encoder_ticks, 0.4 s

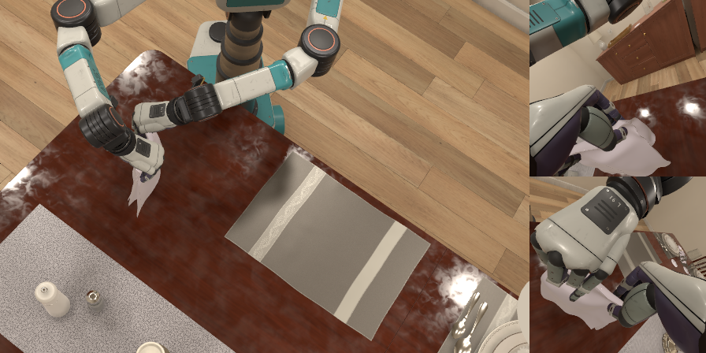R joints 97 59 -80 73 111 -88 -62, 567 -357 218, -3 -17 -98, 20 96 -17, 0, tips 15 36 122, 21 52 120, 4 49 124, -13 48 120, -28 50 106. L joints 97 -14 -87 58 116 -53 -38, 461 -342 205, -3 -17 -98, 20 96 -17, 1, tips 14 -36 122, 21 -52 120, 4 -51 123, -13 -48 119, -28 -75 108. Torso joints 321. Camera 1191 -333 1557, -38 18 -91, 17 98 12
3157,2716,1142,2878,3314,1041,1341,0,15,36,122,21,52,120,4,49,124,-13,48,120,-28,50,106,3152,1884,1057,2708,3364,1450,1617,1,14,-36,122,21,-52,120,4,-51,123,-13,-48,119,-28,-75,108,321

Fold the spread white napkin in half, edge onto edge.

3148,2717,1143,2875,3314,1043,1327,0,16,48,118,20,46,118,5,44,121,-13,48,120,-28,50,106,3145,1871,1051,2696,3356,1460,1624,0,16,-46,118,20,-47,118,4,-48,122,-12,-48,119,-28,-75,108,321
